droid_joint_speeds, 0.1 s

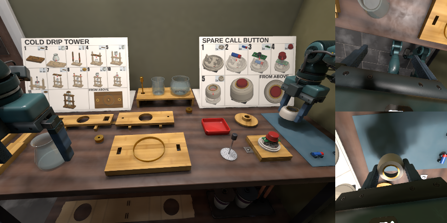R joints -61 134 44 56 -60 83 -100, 552 -458 54, 0 0 -100, -98 -18 0, 57. L joints 103 62 -74 125 -68 109 -112, 330 240 132, 0 0 -100, 0 -100 0, 110. Torso joints 159. Base. Camera 118 -4 366, 83 -4 -56, -4 -100 0

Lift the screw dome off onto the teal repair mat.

[-0.24, 0.16, -0.05, -0.38, 0.08, -0.06, 0.24, 0.57, 0.00, 0.01, 0.00, 0.00, 0.00, 0.00, -0.01, 0.00, 0.000, 0.000, 0.000, 0.00]
